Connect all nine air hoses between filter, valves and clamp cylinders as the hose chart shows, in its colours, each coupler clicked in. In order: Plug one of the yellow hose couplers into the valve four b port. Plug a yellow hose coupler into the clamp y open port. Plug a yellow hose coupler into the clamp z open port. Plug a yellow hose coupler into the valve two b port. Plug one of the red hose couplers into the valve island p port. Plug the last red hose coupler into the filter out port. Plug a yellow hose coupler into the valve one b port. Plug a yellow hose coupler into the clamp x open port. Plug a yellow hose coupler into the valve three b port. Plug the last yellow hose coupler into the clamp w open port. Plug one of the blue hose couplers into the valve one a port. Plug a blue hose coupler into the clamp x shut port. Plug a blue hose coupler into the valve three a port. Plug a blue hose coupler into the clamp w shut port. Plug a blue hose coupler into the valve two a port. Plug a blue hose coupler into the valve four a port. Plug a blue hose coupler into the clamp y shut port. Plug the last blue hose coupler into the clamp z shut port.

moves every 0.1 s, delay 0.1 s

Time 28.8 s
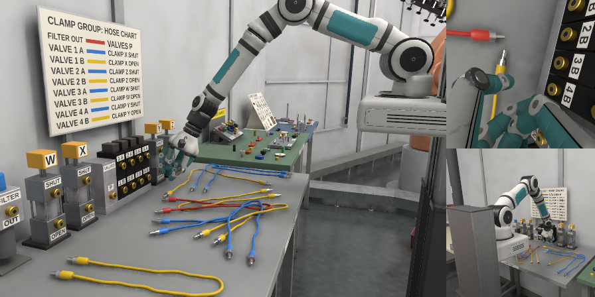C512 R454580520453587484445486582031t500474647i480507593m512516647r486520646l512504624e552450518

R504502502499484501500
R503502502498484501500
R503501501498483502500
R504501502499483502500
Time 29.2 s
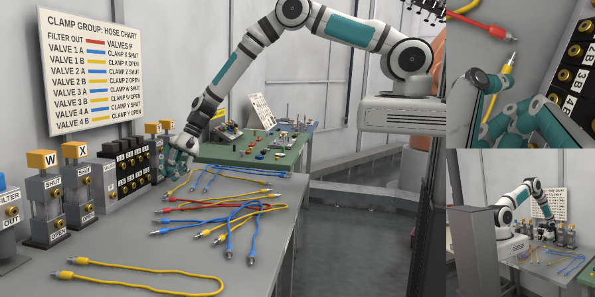C512 R455581520457585471427486566031t500474647i480507593m512516647r486520646l512504624e551454522

R504501502499484502500
R503502502499484501500
R503501502499484501500
R503501501499484502500
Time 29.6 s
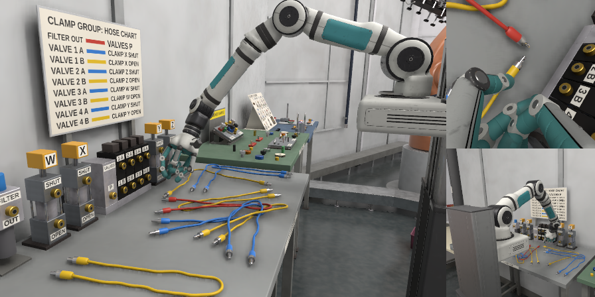C512 R456582521463584461414485549031t500474647i480507593m512516647r486520646l512504624e550458525

R503501501499484502500
R503501502499484501500
R502501502499485501500
R502501501499488501500
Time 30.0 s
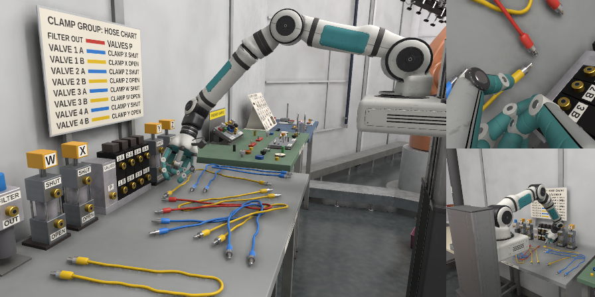C512 R457583521473583451404483524031t500474647i480507593m512516647r486520646l512504624e549466528

R502500500499492501500
R502499500499496501500
hold
hold
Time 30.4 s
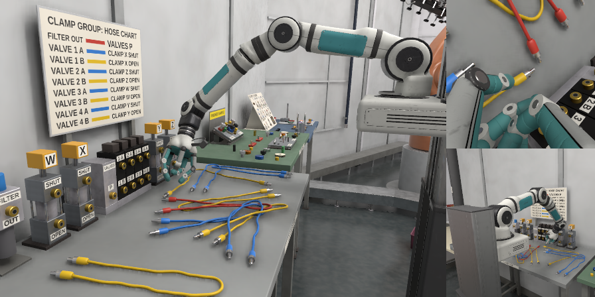C512 R458584521478582447403482514031t500474647i480507593m512516647r486520646l512504624e548469529

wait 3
Re500503500
Re501504499
Re502505499
R501497501e502505499
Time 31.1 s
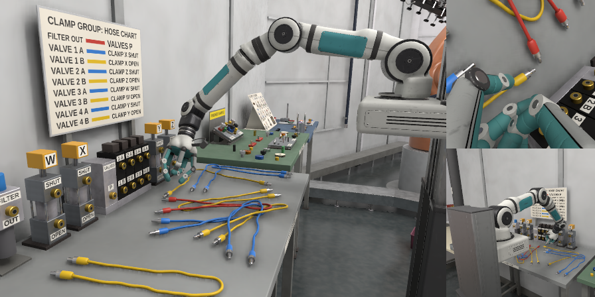C512 R458584521477582447403482514031t500474647i480507593m512516647r486520646l512504624e549469529

Re502505499
Re503506499
R502498500e503507499
Re503508498
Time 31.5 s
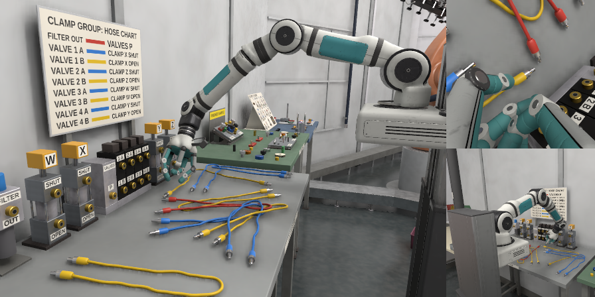C512 R458584521477582447403482514031t500474647i480507593m512516647r486520646l512504624e550471528

Re504509498
Re504510498
Re504510498
R501498500500499500500e504510498
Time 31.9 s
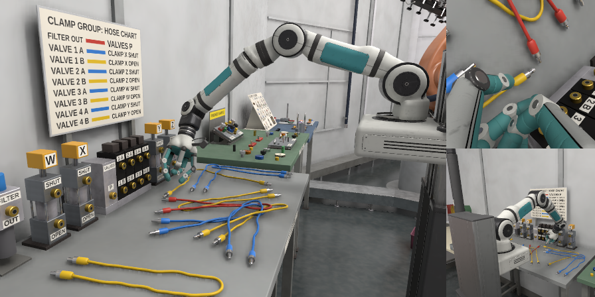C512 R458583521477582447403482514031t500474647i480507593m512516647r486520646l512504624e552474528

Re504511499
Re504511499
Re504511499
Re504510499
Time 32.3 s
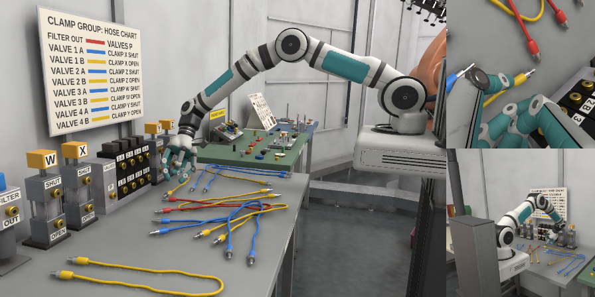C512 R458583521478582447403482513031t500474647i480507593m512516647r486520646l512504624e555478527

R501499501e504510499
R501499501e503510499
Re503509499
Re503508499
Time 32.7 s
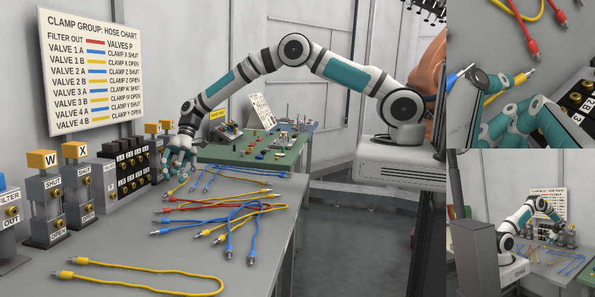C512 R458584521478582447403482513031t500474647i480507593m512516647r486520646l512504624e556482526

Re502507499
R501500500
Re500505500
hold
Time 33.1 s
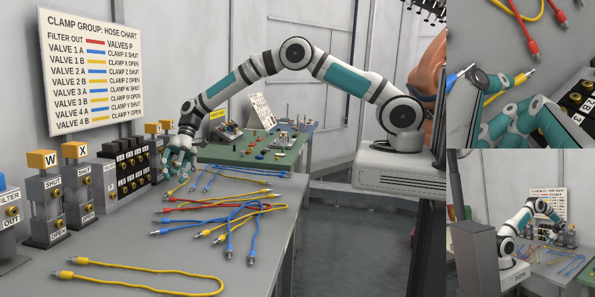C512 R458584521478582447403482513031t500474647i480507593m512516647r486520646l512504624e557483526

hold
hold
hold
R501502499
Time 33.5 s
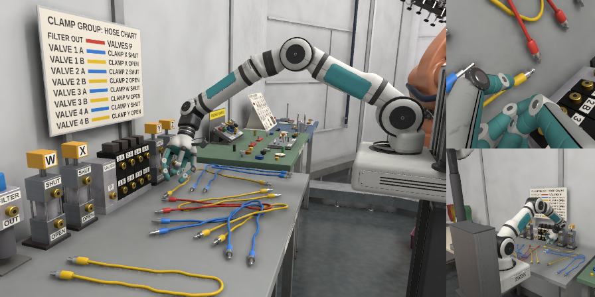C512 R458584521478582447402482513031t500474647i480507593m512516647r486520646l512504624e557484526

R500504497500499500500
R498507495
R497510494500498500500
R497511494500498500500
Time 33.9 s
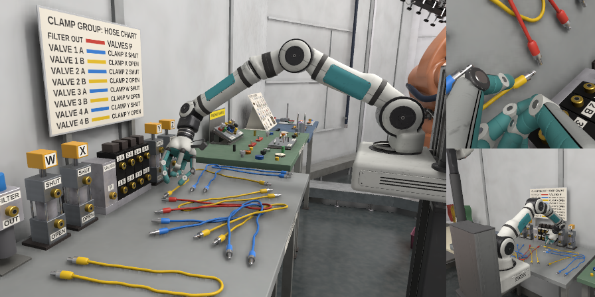C512 R457586519478582447402482512031t500474647i480507593m512516647r486520646l512504624e556485525

R497511494500498501500
R498509494500498501500
R499508495
R500505497
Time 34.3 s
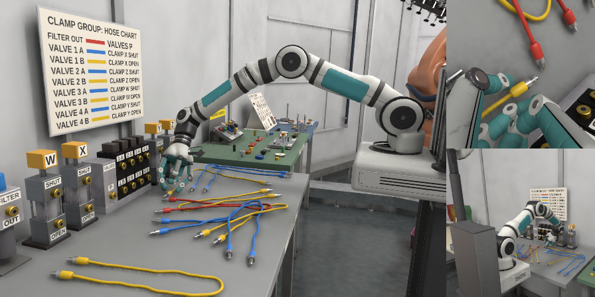C512 R455591516480582446402482509031t500474647i480507593m512516647r486520646l512504624e553490525

R500504499
R501502499
R501503499t500500499
Rt500500499
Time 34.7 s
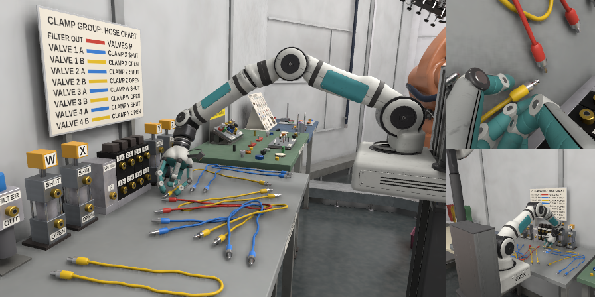C512 R455593516480582446402482509030t500475646i480507593m512516647r486520646l512504624e553491524

hold
hold
Rr498501502
Rt500503502m499498500r501497500
hold
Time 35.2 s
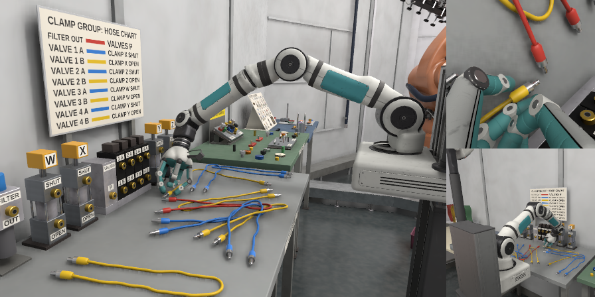C512 R455593515480582446402482509028t500476645i480507593m512516647r487519646l512504624e553491524

Rt500502502
hold
Rr500499500
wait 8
R501500500
R501498500
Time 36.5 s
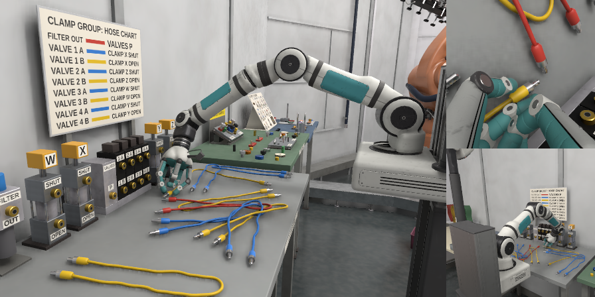C512 R455593515480582446402482509023t500480646i480507593m511515647r488516646l512504624e553491524

R501496500
R501493500t500500501
R502491500
R502491500
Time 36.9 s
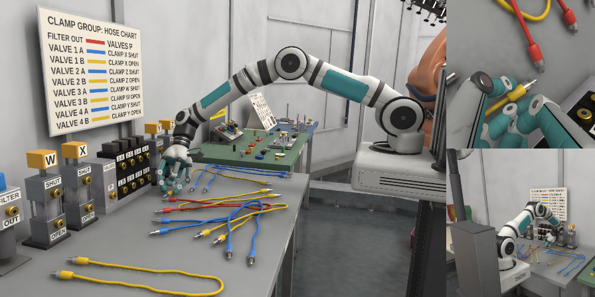C512 R455591515480582446402482509024t500479647i480507593m511515647r488516646l512504624e553490524

R501491501
R501492501
R501493500
R501495500
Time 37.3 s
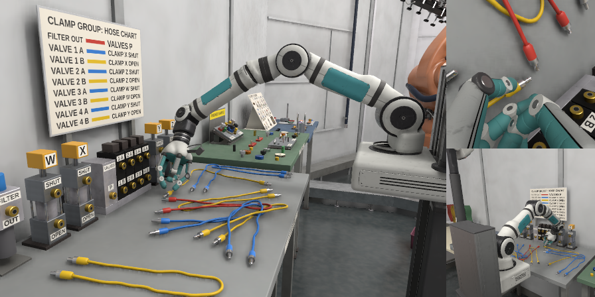C512 R455588515480582446402482509023t500479647i480507593m511515647r488516646l512504624e554488524

hold
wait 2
R502500500
R502502500
R501503500
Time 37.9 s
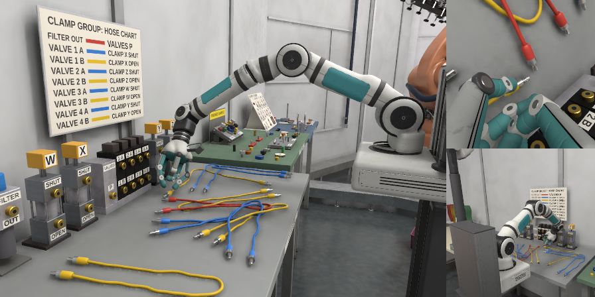C512 R455588515480582446402482509023t500479647i480507593m511515647r488516646l512504624e554488524

R501505501
R501506501
R501505500
R501505500
